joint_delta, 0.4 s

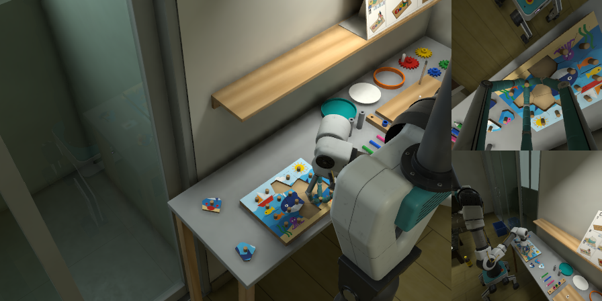R joints -10 28 -21 120 19 -96 8, 344 -268 33, 4 -2 -100, 92 39 3, 11, tips 0 -12 198, 10 6 199, -10 6 199. Torso joints 519. Base. Camera -224 515 1262, 54 -41 -73, -64 -77 -4

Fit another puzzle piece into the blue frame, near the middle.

R501505505515508486498509t500495500i504502500m496502500
